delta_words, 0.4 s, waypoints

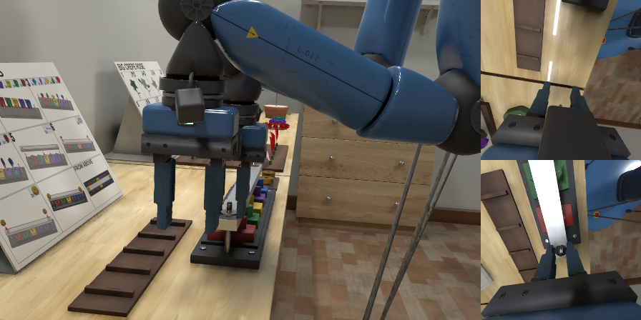R -5 215 750, 0 100 0, 99 0 -12, 23. L -48 177 568, 0 100 0, 99 0 -12, 42. Camera 1016, 1 19 98, 100 -5 0

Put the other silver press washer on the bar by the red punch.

R right 0 open 19 L right 0
